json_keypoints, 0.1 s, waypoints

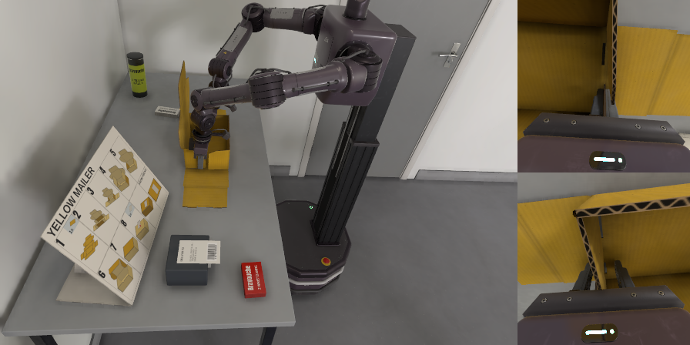R 546 -120 25, 28 0 -96, 1 100 0, 40. L 549 130 22, 4 0 -100, 3 100 0, 2. Base. Camera 498 1140 855, -13 -75 -64, -99 8 11
{"right": {"points": [511.6, -119.8, 139.9, 545.3, -149.8, 24.7, 546.0, -89.7, 24.9]}, "left": {"points": [543.4, 130.6, 141.4, 548.9, 141.4, 21.5, 548.3, 119.2, 21.5]}, "base": [0.0, 0.0, 0.000]}

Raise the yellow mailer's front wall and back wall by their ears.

{"right": {"points": [506.7, -120.0, 130.6, 542.0, -150.9, 16.1, 542.8, -90.8, 15.9]}, "left": {"points": [543.0, 131.5, 129.9, 543.4, 141.4, 9.9, 542.6, 121.4, 9.9]}, "base": [-0.2, -0.4, 0.000]}
